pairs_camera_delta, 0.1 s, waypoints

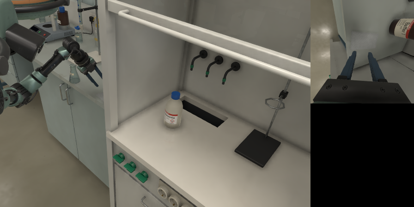R -283 -113 1289, 35 57 74, 66 -71 25, 37. Camera 1676, 6 -82 -57

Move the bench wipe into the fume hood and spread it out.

position x=+2 y=-5 z=+12 rotation rx=+1.4 ry=-1.1 rz=+2.0 grip=-1
